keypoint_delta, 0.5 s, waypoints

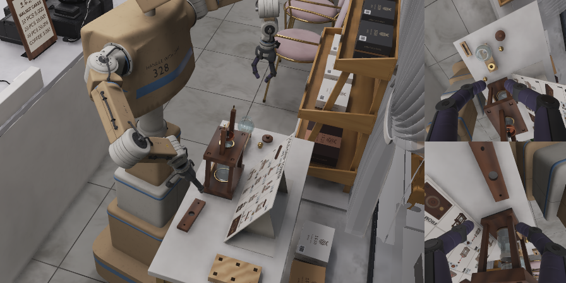R 0 1316 1249, 30 91 28, -68 -1 73, 62, tips 0 -40 146, 0 39 146. L 266 1103 1668, 0 100 -1, 77 -1 -64, 26, tips 0 22 146, 0 -21 146. Base. Camera 1483, 3 66 75, 100 -5 0

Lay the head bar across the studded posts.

R507632466498492558452493510t500500500i500500500 L501500500502501497496500503i500500499
